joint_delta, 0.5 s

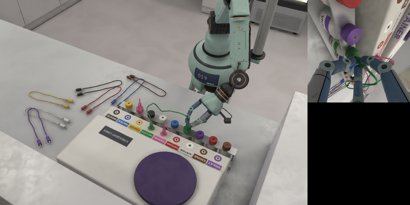R joints -28 31 101 -77 48 125, 589 127 128, 61 -45 -65, 50 -41 76, 12, tips 0 -15 146, 12 6 149, -12 5 149. Torso joints 298. Base. Camera 1360 392 1027, -62 -35 -70, -50 86 1

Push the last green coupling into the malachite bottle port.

R501502499501499499501t500499500i502501500m497503499 B500500500
